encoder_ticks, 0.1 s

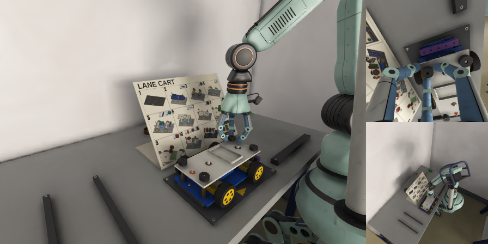R joints -43 -5 131 -10 46 -82, 219 209 94, 0 0 -100, -66 75 0, 32, tips 0 -24 147, 21 12 146, -21 12 147. Torso joints 165. Base. Camera -94 687 360, 71 -60 -37, -64 -77 0
1558,1991,3544,1932,2570,1119,32,0,-24,147,21,12,146,-21,12,147,165,0,0,2048

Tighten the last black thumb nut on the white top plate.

1554,1992,3544,1923,2569,794,32,0,-24,146,21,12,147,-21,12,147,165,0,0,2048
